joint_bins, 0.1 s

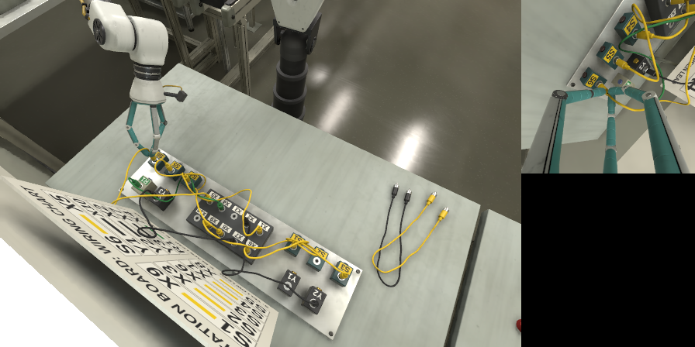R joints 100 58 -112 118 -126 57 -110, 575 -202 81, 57 6 -82, 82 3 58, 6, tips 0 -12 198, 9 2 199, 1 8 198. Torso joints 394. Base. Camera 772 259 688, -40 -22 -89, -45 89 -2

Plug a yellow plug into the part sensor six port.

128 128 128 128 128 128 128 29 128 125 128 132 129 128 128 131 128 128 128 128 128
